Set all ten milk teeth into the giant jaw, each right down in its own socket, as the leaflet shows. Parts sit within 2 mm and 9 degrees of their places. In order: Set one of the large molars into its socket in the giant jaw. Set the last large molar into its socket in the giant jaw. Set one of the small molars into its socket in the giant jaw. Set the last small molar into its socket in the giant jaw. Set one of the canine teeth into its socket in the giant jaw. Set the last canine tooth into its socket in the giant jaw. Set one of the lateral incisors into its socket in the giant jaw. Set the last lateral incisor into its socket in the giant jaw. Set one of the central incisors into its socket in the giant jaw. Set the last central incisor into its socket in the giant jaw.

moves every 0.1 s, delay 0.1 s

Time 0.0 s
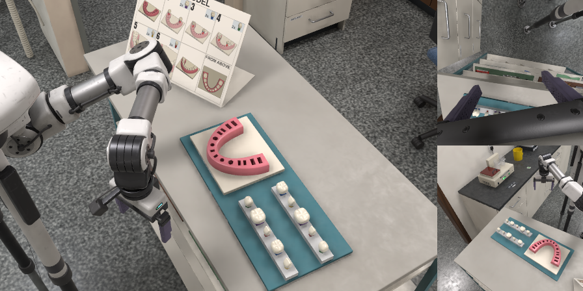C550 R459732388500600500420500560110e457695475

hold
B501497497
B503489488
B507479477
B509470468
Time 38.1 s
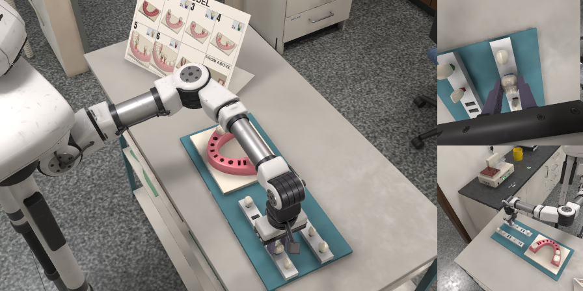C550 R533775397500600501410500457027e483710472

R500473500500499500500
R500468502500498500500
R498467508500493500500
R495471517500488500500
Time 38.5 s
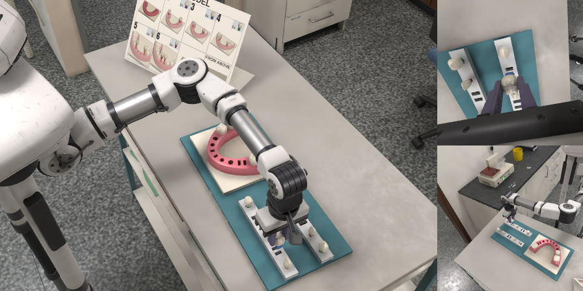C550 R533764398500600501411500455027e483706472

R492480526500483500500
R490490532500481500500
R489496535500480500500
R488498536500479500500
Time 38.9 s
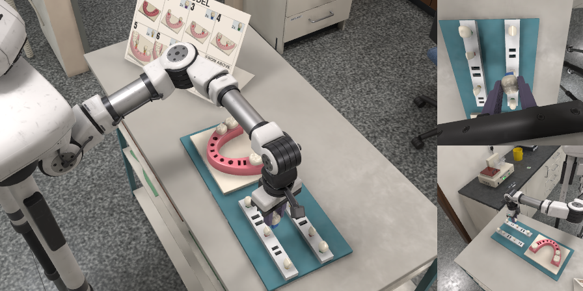C550 R530757408501600500424501436027e477700479

R488498537500479501500
R488498536500479501500
R489498536500480500500
R489498536500480500500
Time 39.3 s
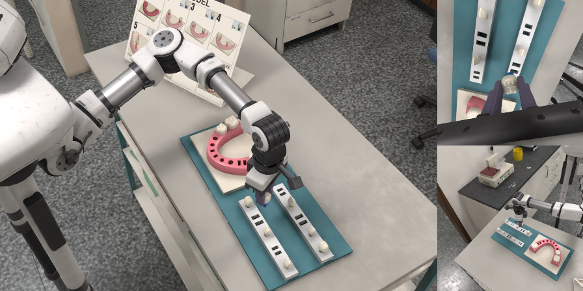C550 R525756423500600500445500416027e468698491

R489498537500479500500
R490498537500479501500
R490498537500479501500
R489499537500480500500
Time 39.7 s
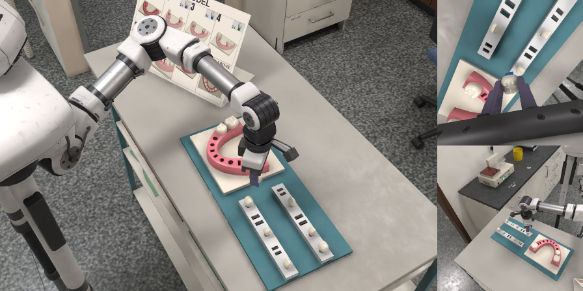C550 R521756437500600500471500404027e458695500

R488499537501480500500e473498519
R488499536501481500500e475508520
R489501536500485501500e477517521
R489506535500490500500e477516519
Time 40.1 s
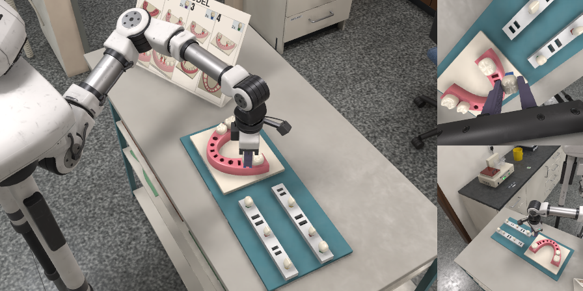C550 R516755452500600501498501400027e447695508

R492514524500495500500
R496519512
R499516502
R500509501
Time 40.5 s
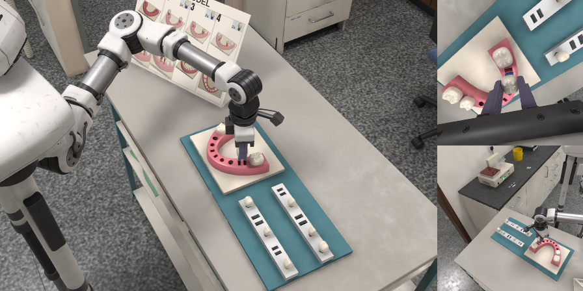C550 R514761460500600500505500400027e441701514

hold
hold
hold
R501501500
R501503500
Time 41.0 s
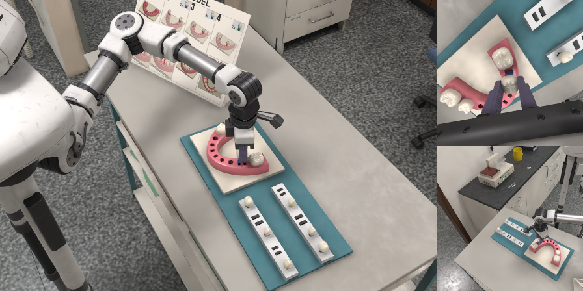C550 R514762460500600500504500400027e441702514

R501505500
R500506500
R500506500
R500506500
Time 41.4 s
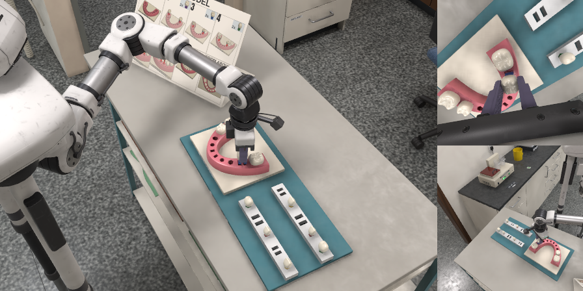C550 R514764460500600500504500400027e441703514

R500506500
R500506500
R500506500
R500506500
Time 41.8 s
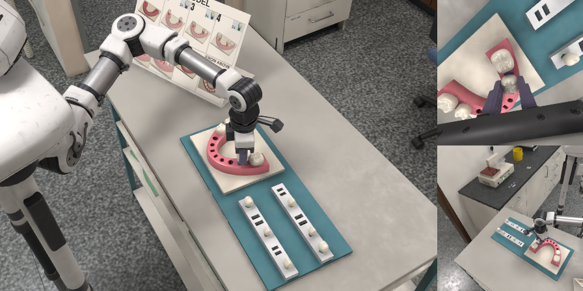C550 R514766461500600500504500400027e441704514

R500506500
R500507500
R500506500
R500506500
